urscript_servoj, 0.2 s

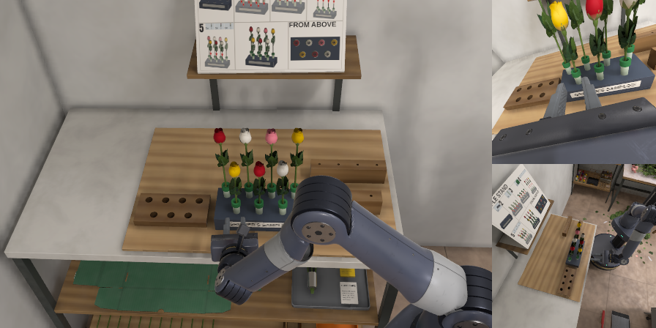R joints -38 58 86 89 -70 -38, 594 151 951, 75 -61 -27, -63 -78 0, 28. Torso joints 529. Base. Camera -80 624 2014, 55 -42 -72, -65 -76 -5
servoj([-0.6610, 1.0086, 1.5078, 1.5549, -1.2141, -0.6546])
rq_move(190)
set_torso([0.529])
set_base([0.000, 0.000, 0.0000])

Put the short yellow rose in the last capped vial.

servoj([-0.7093, 0.9791, 1.5257, 1.5993, -1.2442, -0.6677])
